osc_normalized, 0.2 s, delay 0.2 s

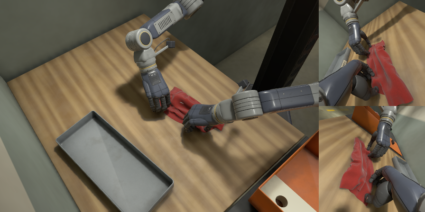R 620 -50 835, 0 0 -100, 18 98 0, 32, tips 15 21 124, 21 69 125, 4 69 125, -13 67 122, -28 72 110. L 579 111 836, 0 -1 -100, -44 90 -1, 29, tips 15 -25 124, 21 -70 125, 4 -68 125, -12 -68 122, -28 -72 110. Base. Camera 927 405 1574, -32 -49 -81, -80 60 -5

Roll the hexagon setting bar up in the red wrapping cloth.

[0.000, 0.010, 0.000, 0.000, 0.000, 0.000, 0.60, -0.001, 0.014, 0.001, 0.000, -0.015, 0.000, 0.000, -0.017, 0.000, 0.000, -0.024, 0.000, 0.000, -0.023, 0.000, 0.003, -0.011, -0.002, 0.000, 0.000, 0.000, 0.68, -0.002, -0.019, 0.000, 0.000, 0.018, 0.000, 0.000, 0.020, 0.000, 0.000, 0.020, 0.000, 0.006, 0.025, 0.000, 0.000, 0.000, 0.000]
